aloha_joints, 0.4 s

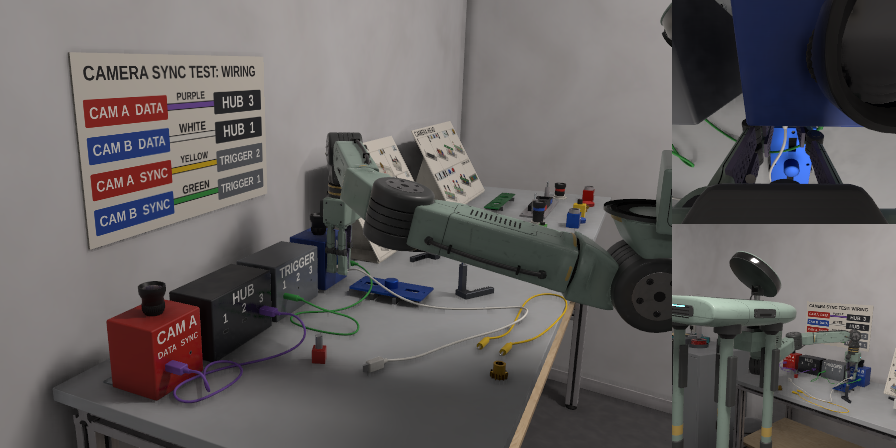R joints -16 102 86 72 -99 -97 -56, 804 -213 921, 2 0 -100, -1 -100 0, 28. Torso joints 618. Base. Camera 251 922 1330, 43 -87 -25, -89 -45 0
[-0.287, 1.779, 1.501, 1.254, -1.730, -1.686, -0.976, 0.24, 0.618, 0.000, 0.000, 0.000]

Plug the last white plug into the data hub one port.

[-0.371, 1.866, 1.446, 1.341, -1.817, -1.741, -1.102, 0.24, 0.618, 0.000, 0.000, 0.000]
